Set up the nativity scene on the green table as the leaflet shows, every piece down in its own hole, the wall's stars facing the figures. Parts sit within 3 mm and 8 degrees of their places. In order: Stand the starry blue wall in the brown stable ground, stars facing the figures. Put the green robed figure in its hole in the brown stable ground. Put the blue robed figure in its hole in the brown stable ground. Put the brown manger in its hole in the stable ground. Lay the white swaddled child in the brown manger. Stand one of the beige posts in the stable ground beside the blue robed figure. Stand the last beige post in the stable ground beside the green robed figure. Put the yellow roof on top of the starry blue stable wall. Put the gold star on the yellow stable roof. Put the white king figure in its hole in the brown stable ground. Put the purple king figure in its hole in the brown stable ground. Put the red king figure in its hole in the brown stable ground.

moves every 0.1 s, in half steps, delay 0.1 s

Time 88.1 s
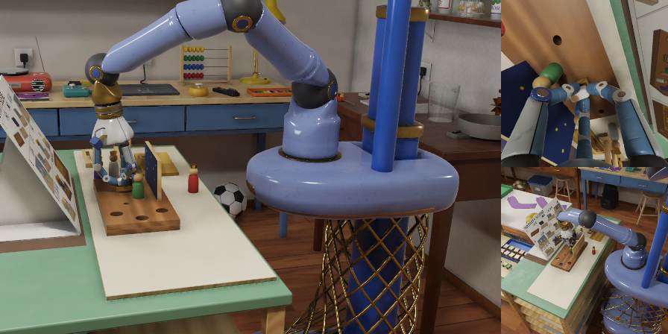C517 R429618592512599505424506565015t500483646i512506646m485508646e494519578

hold
hold
hold
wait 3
R500496500
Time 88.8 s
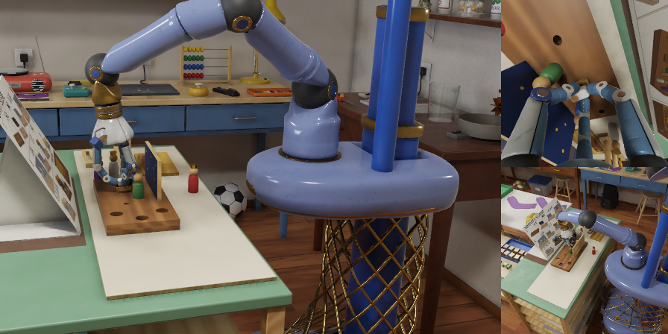C517 R429618592512599505424506565015t500483646i512506646m485508646e494519578

R500494500
R498494502498502502500
R498500502i498500499
R498506502
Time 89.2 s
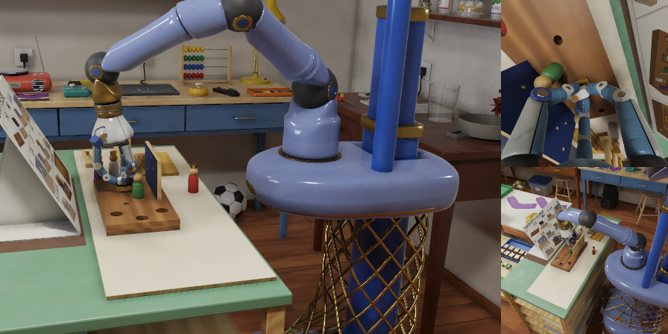C517 R429617592511599504424506565015t500483646i512506646m485508646e494519578

R500510500
R500512500
R500498500
hold
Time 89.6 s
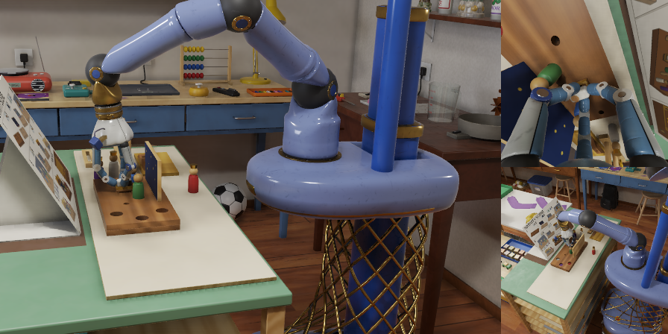C517 R429618592511599504425506566015t500484646i511506645m485508646e493519578

hold
hold
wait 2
R502500500500496500500i499498499
R504502498500494500500
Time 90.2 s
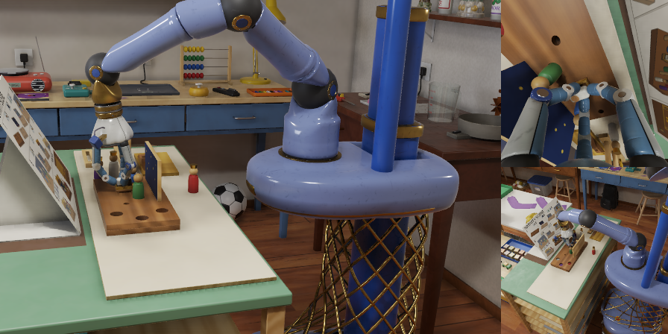C517 R429618592511599504425506565015t500484646i511507645m485508646e494519579

R504502498
R502502500
R500502500
hold
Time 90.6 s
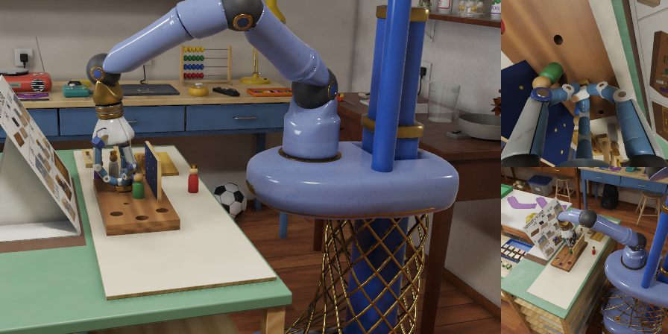C517 R429618592511599504423506564014t500484646i511506645m485508646e494519579

hold
hold
R502502500500500504500
R502504500497500508500
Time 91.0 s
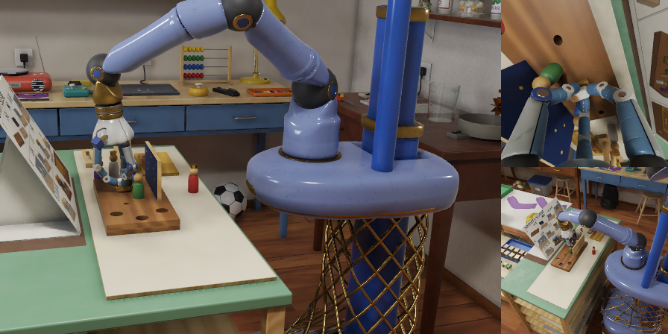C517 R429618592511599504423506564014t500484646i511506645m485508646e494519579

R504504500497500508500
R504502500497500506500
hold
hold
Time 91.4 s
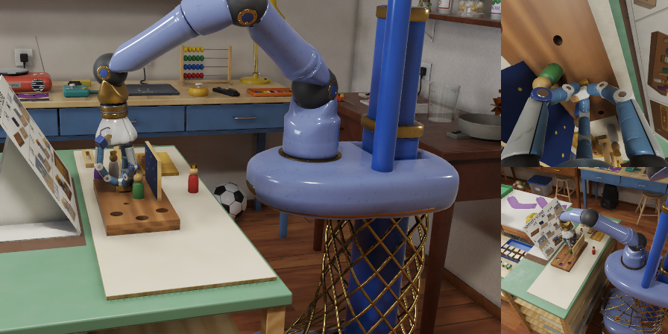C517 R430618592506600502423503564014t500484646i511506645m485508646e496516579

Rt500507497m506494497
R498500498t500502499i500499500m502498499
R498498500t500499500i501500500m499500500
R500498500t500499500i501501500m499500500
